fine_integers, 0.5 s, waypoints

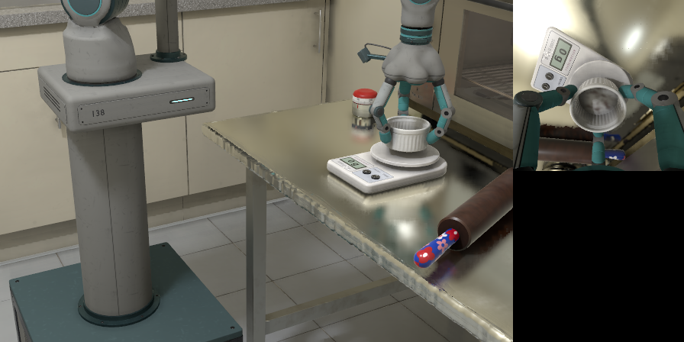R 487 479 86, 0 1 -100, 1 100 1, 81, tips 0 -52 179, 43 25 178, -42 24 178. Camera 1527 -422 569, -81 44 -39, 47 88 0
48748,47932,8565,105,31410,85,8057,0,-5170,17864,4336,2513,17848,-4189,2432,17835

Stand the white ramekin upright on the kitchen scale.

48748,47931,7050,1,31418,74,6566,0,-3482,17421,2135,1220,17099,-2094,1315,17135
